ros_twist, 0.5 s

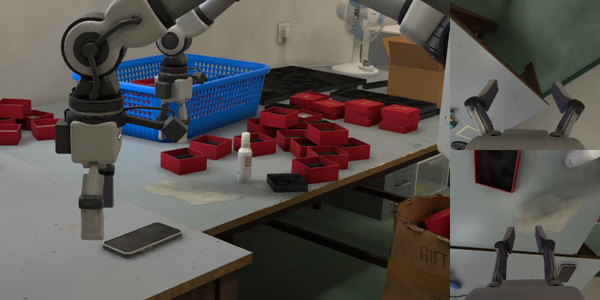R 610 -513 870, 0 0 -100, -80 60 0, 40. L 680 247 960, 0 0 -100, 0 100 0, 96. Camera 569 1085 1297, -5 -96 -28, -100 4 3

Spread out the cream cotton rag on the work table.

right_twist: {linear: {x: 0.070, y: 0.012, z: -0.143}, angular: {x: 0.02, y: 0.03, z: 0.02}}
right_gripper: {position: 0.029}
left_twist: {linear: {x: 0.001, y: -0.001, z: 0.000}, angular: {x: 0.00, y: 0.00, z: 0.00}}
left_gripper: {position: 0.096}
